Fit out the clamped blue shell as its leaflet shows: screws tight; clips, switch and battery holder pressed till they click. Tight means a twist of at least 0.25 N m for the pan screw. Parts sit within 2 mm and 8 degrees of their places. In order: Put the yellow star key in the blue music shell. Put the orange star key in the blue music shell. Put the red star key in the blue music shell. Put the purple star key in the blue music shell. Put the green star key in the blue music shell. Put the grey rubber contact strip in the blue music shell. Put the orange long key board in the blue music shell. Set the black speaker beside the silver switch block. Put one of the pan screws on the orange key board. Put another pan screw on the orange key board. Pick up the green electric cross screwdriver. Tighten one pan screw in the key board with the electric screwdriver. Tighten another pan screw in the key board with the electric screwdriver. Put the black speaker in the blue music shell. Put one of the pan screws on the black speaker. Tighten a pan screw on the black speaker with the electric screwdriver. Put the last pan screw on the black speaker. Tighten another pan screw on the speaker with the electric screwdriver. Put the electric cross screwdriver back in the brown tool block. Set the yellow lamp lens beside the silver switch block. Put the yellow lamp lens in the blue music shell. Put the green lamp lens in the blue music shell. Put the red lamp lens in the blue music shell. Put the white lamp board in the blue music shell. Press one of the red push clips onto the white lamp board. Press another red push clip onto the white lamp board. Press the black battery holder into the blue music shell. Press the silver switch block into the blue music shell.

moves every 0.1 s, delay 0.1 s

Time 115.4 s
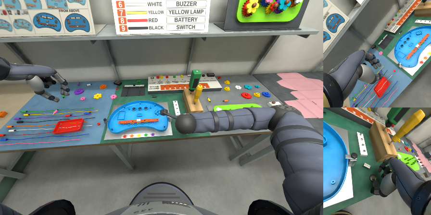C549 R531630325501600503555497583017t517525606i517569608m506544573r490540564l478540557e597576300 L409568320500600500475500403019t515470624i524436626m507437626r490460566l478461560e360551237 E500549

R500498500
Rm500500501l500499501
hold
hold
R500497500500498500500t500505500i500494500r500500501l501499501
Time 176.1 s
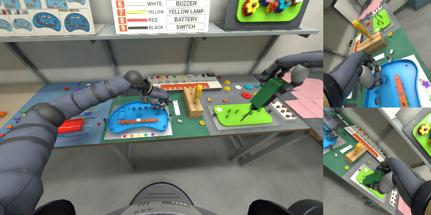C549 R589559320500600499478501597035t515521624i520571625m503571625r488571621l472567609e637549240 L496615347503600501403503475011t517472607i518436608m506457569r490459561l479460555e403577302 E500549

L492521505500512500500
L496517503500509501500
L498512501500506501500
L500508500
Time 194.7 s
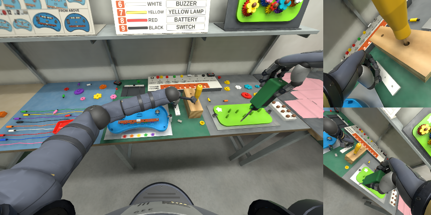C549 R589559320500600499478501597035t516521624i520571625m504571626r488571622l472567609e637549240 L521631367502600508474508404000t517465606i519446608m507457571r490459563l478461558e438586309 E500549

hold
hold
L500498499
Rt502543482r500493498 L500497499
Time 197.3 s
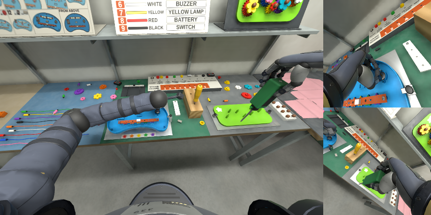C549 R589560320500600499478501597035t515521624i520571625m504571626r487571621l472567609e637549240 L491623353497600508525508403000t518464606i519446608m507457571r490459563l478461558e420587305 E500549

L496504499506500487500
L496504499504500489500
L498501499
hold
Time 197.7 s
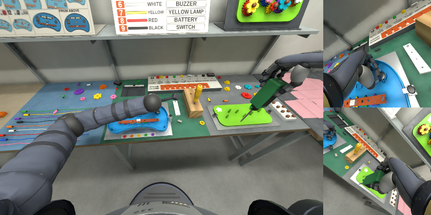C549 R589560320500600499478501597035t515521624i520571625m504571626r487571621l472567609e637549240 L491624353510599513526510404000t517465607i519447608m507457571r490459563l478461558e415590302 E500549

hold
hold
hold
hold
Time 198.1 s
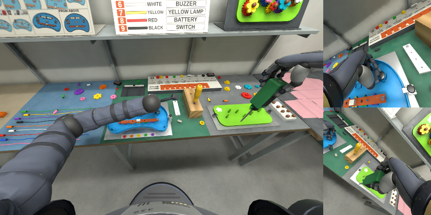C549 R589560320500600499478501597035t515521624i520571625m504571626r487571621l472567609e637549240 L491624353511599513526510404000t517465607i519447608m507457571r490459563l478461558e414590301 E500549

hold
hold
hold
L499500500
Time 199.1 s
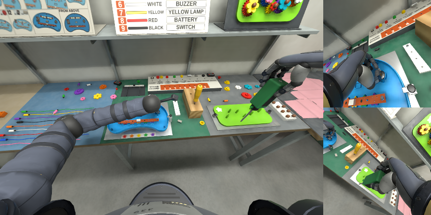C549 R589560320500600499478501597035t515521624i520571625m504571626r487571621l472567609e637549240 L491625353511599513526510404000t517464607i519446608m507457571r490459563l478461558e414590301 E500549

L500502499t501499499i500501499
L500501499
hold
hold
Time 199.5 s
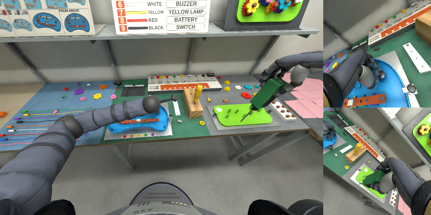C549 R589560320500600499478501597035t514521624i520571625m504571626r487571621l472567609e637549240 L491625353511599513526510404000t518464606i519446608m507457571r490459563l478461558e414591301 E500549

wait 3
Li500501500
Li500501500
Lt500502500i500498500
Lt500503501i500497500
Lt500505501i500495500
Lt500504500i499493500m500500501r500500501l500500501
Lm500500502r500500502
Lt500501500l500500502
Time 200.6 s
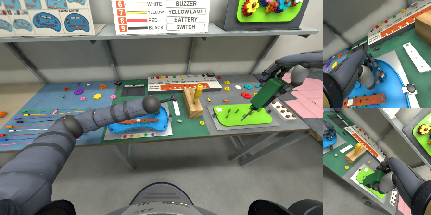C549 R589560320500600499478501597035t514521624i520571625m504571626r487571621l472567609e637549240 L491625353511599513526510404004t518468606i519441608m507457572r490459563l478461558e414591301 E500549

Lr500500502
Lm500500501l501500501
L500496500
L500490499
L503487501500504501500
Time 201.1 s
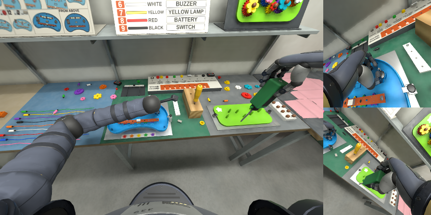C549 R589560320500600499478501597035t514521624i520571625m504571626r487571621l472567609e637549240 L491624353511599513526510404007t517469606i518437608m507457574r490459566l479461560e414590301 E500549

L509488506500509501500
L515492512500512502500
L519497516499515502500
L522500517499517502500e510490508
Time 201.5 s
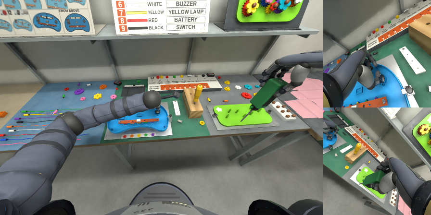C549 R589560320500600499478501597035t514521624i520571625m504571626r487571621l472567609e637549240 L496620356510599512512510401007t517469606i518437608m507457574r490459566l479461560e417587304 E500549

L522501516500517502500e510490508
L522501516501517502500
L523503516500518502500
L523503516500518503500
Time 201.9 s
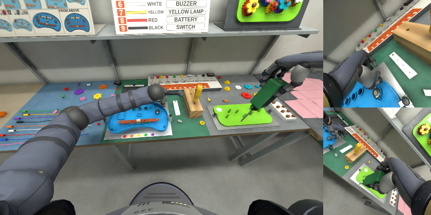C549 R589559320500600499478501597035t514521624i520571625m504571626r487571621l472567609e637549240 L505621363509599509486510401007t517469606i518437608m507457574r490459566l479461560e422583307 E500549

L524504515501517502500
L524505516501517502500
L523508516501517502500
L520511514501516502500
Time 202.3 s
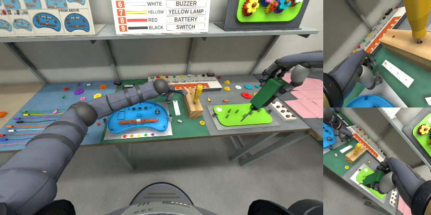C549 R589559320500600499478501597035t514521624i520571625m504571626r487571621l472567609e637549240 L515623370506600507461509408007t517469606i518437608m507457574r490459566l479461560e431581310 E500549

L515513510501514502500
L509514506501511501500
Rt503543482 L503513502501508500500
L500512500501505500500
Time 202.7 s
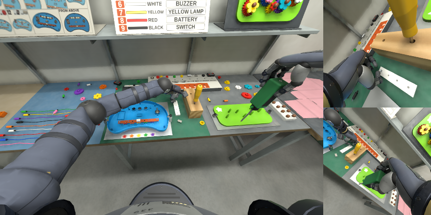C549 R589560320500600499478501597035t514521624i520571625m504571626r487571621l472567609e637549240 L521629374505600506444508417007t517469606i518437608m507457574r490459566l479461560e435582310 E500549

L499509500
L500505500
hold
hold
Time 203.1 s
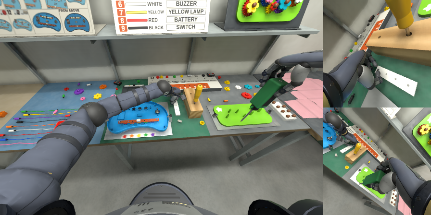C549 R589559320500600499478501597035t515521624i520571625m504571626r487571621l472567609e637549240 L521632374505600507442509419007t517469606i518437608m507457574r490459566l479461560e435583310 E500549

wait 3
L499501499
L498502499e498497501
hold
hold
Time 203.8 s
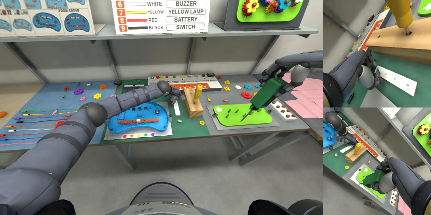C549 R589560320500600499478501597035t515521624i520571625m504571626r487571621l472567609e637549240 L521632374505600507442509419007t517469606i518437608m507457574r490459566l479461560e435582310 E500549

hold
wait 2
Lt500495500i501505500
hold
Li501505500
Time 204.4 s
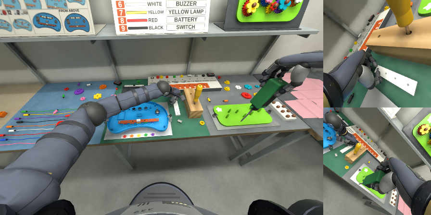C549 R589560320500600499478501597035t515521624i520571625m504571626r487571621l472567609e637549240 L521632374505600507442509419003t517467606i518440608m507457574r490459566l479461560e435582310 E500549

Li500505500
Lt500499500i500505500
Lt500502500i500501500
Lt500502499i500500499m499500499r500500499l500500499
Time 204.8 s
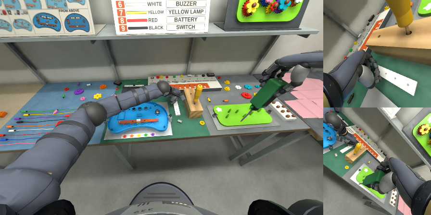C549 R589560320500600499478501597035t515521624i520571625m504571626r487571621l472567609e637549240 L521632374505600507442509419000t517465607i519445609m507457574r490459566l479461560e435582310 E500549

hold
Lt500499499i500502499m500500498r500500498l500500498
Lt500498500
hold
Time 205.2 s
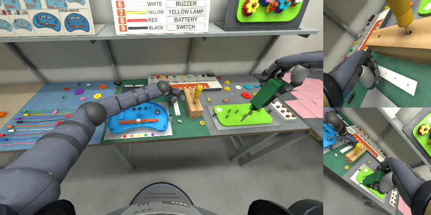C549 R589560320500600499478501597035t515521624i520571625m504571626r487571621l472567609e637549240 L521632374505600507442509419000t517466606i519445608m506457572r490459564l479461558e435582310 E500549

Lm500500499
L500499500
hold
L500499500
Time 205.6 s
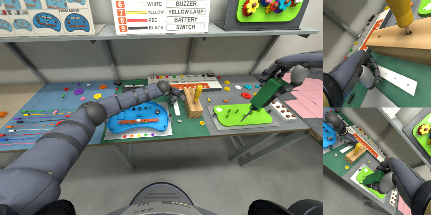C549 R589560320500600499478501597035t515521624i520571625m504571626r487571621l472567609e637549240 L521632374505600507442509419000t517465606i519445608m507457571r490459564l479461558e435582310 E500549

L499499500i500501500
hold
L499499500
L500498500
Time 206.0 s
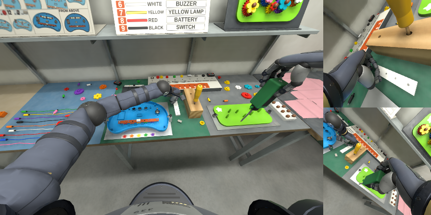C549 R589560320500600499478501597035t515521624i520571625m504571626r487571621l472567609e637549240 L521632374505600507442509419000t517465606i519446608m507457571r490459564l479461558e435582310 E500549

hold
Li500501499
hold
hold
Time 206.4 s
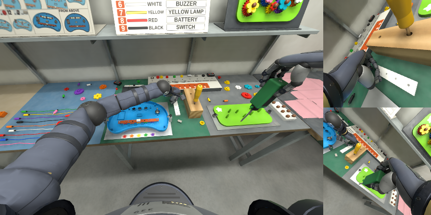C549 R589560320500600499478501597035t515521624i520571625m504571626r487571621l472567609e637549240 L521631374505600507442509419000t517465606i519446608m507457571r490459564l479461558e435582310 E500549

Li500501500
hold
hold
Lt500498499
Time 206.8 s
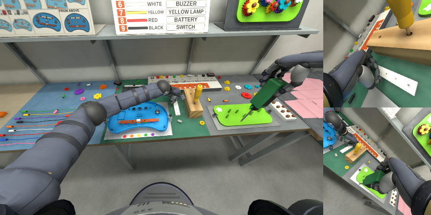C549 R589560320500600499478501597035t515521624i520571625m504571626r487571621l472567609e637549240 L521631374505600507442509419000t517465606i519446608m507457571r490459564l479461558e435582310 E500549

hold
L500499499
Rt504543482i501477493
L499499500
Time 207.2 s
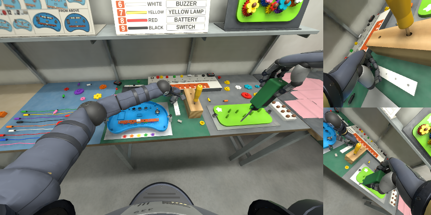C549 R589560320500600499478501597035t515521624i520571625m504571626r487571621l472567609e637549240 L521631374505600507442509419000t517465606i519446608m507457571r490459564l479461558e435582310 E500549

L499499500
hold
L500499500
hold
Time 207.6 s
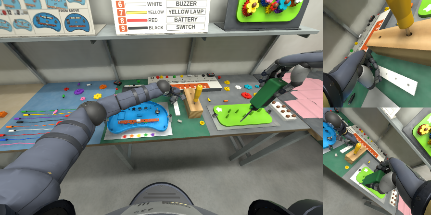C549 R589560320500600499478501597035t516521624i522571625m504571626r488571621l472567609e637549240 L521631374505600507442509419000t517465606i519446608m507457571r490459564l479461558e435582310 E500549

L500499500
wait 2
L500498500
L500496500
L500494499
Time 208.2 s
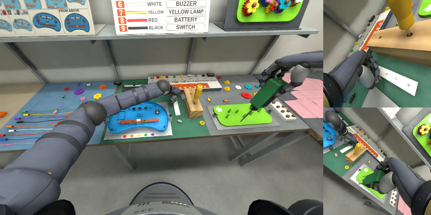C549 R589560320500600499478501597035t516521624i522571625m504571626r488571621l472567609e637549240 L521631374505600507442509419000t517465606i519446608m507457571r490459564l479461558e435582310 E500549

L499493499
L498489499
L496485497
L490483490
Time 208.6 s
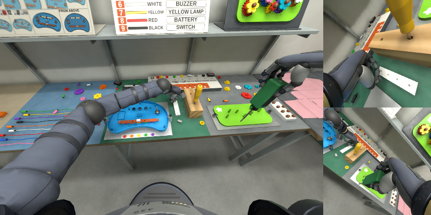C549 R589560320500600499478501597035t516521624i522571625m504571626r488571621l472567609e637549240 L521628374505600507442509419000t517465606i519446608m507457571r490459564l479461558e434580310 E500549

L482482481
L472484471
L465487464
L462491461
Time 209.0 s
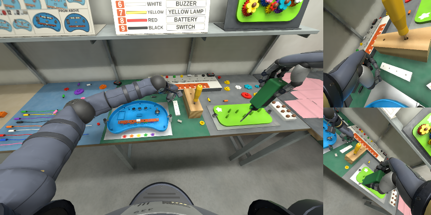C549 R589560320500600499478501597035t516521624i522571625m504571626r488571621l472567609e637549240 L511620365505600508442509419000t517465606i519446608m507457571r490459564l479461558e418579308 E500549

L462495461e455497483
L466500466
L472504473
L481508482
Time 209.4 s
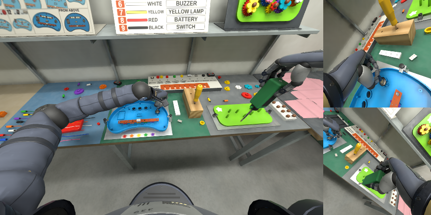C549 R589559320500600499478501597035t516521624i522571625m504571626r488571621l472567609e637549240 L498618351505600508442510419000t517465606i519446608m507457571r490459564l479461558e404578302 E500549

L489512489
L495511494
L499507497
L500503499
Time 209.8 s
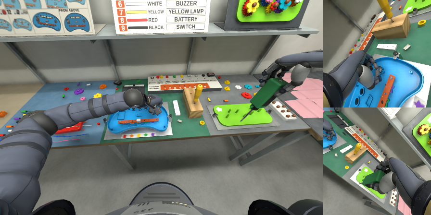C549 R589559320500600499478501597035t516521624i522571625m504571626r488571621l472567609e637549240 L492622346505600507442509419000t517465606i519446608m507457571r490459564l479461558e398581297 E500549

hold
hold
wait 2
L500501499
L501503499
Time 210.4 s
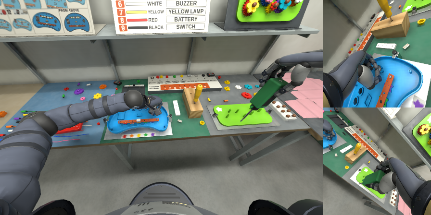C549 R589559320500600499478501597035t516521624i522571625m504571626r488571621l472567609e637549240 L492623345505600507442509419000t517465606i519446608m507457571r490459564l479461558e398581297 E500549

L501504499
hold
L500501500
L500501500
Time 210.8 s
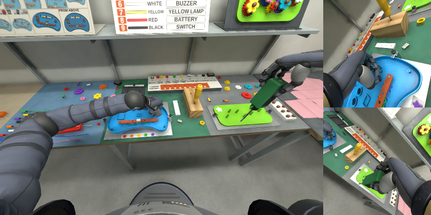C549 R589559320500600499478501597035t516521624i522571625m504571626r488571621l472567609e637549240 L493624345505600507442509419000t517465606i519446608m507457571r490459564l479461558e399581297 E500549

L500502499
L500502499
L500502499
L500502499
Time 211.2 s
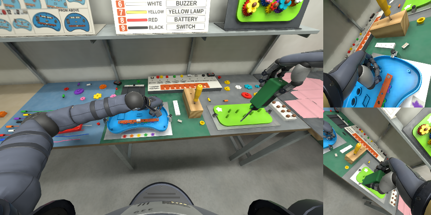C549 R589559320500600499478501597035t516521624i522571625m504571626r488571621l472567609e637549240 L493625345505600507442509419000t517464606i519445608m507457571r490459564l479461558e399582297 E500549

Rt504543482i498477493 Lt500499500
hold
L499501500
hold
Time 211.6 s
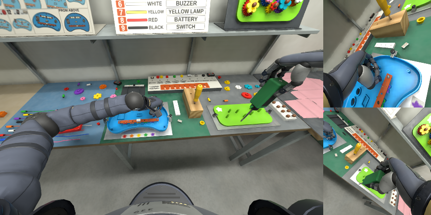C549 R589559320500600499478501597035t516521624i521571626m504571626r488571621l472567609e637549240 L493625345505600507442509419000t517464606i519445608m507457571r490459564l479461558e399582297 E500549

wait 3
Lt499500500i500500501
Lt500502500i500498500
Lt500503501i500497500
Lt500505501i499495500
Lt500504500i499493500m500500501r500500501l500500501
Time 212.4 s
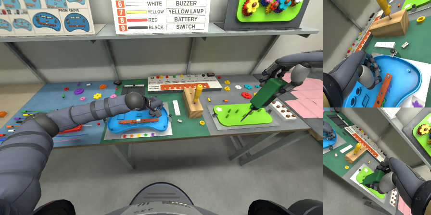C549 R589559320500600499478501597035t516521624i521571626m504571626r488571621l472567609e637549240 L493625345505600507442509419001t517466607i519443608m506457571r490459564l479461558e399582297 E500549

Lt500502499m500500502
Li500497499r500500502
R496499501 L500496500m500500502l500500501
R490499503 L500490500
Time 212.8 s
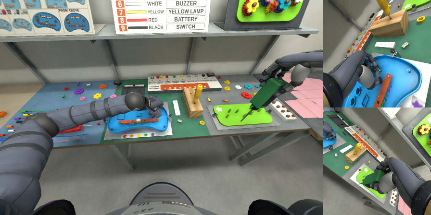C549 R588559320500600499478501597035t516521624i521571626m504571626r488571621l472567609e637549240 L493625345505600507442509419007t517469606i518437608m507457573r490459565l479461559e399582297 E500549

R480499504 L497481499500499500500
R470499506500499499500 L491472497500497501500
R460499509 L481466494499496501500
R452499512501499499500t502543482i499476492e490481536 L470463490499495500500e478476491
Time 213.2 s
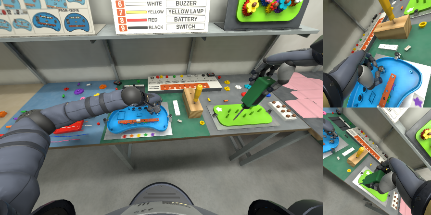C549 R576559323500600499477501597035t516521624i521572626m504571626r488571621l472567609e635545249 L489614344504600507445508417007t517469606i518437608m507457574r490459566l478461559e396577297 E500549

R448499514 L460464488499494500500
R446498513 L454467486498494501500
R446500512500499499500 L452472485498495501500
R447499512 L452475485499495501500
